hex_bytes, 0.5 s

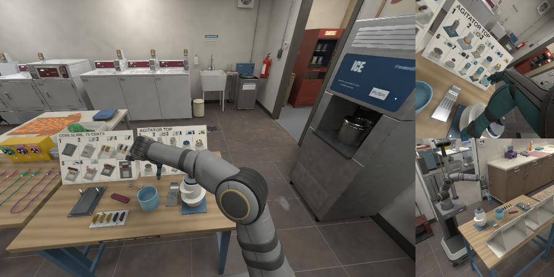R -180 464 462, 0 100 0, 24 0 97, 81, tips 12 -20 98, 18 99 99, 3 99 100. Base. Camera 717, 0 56 83, 100 0 0

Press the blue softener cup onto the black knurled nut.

BF2762BA6805801459000800800800800800800800800800800800800
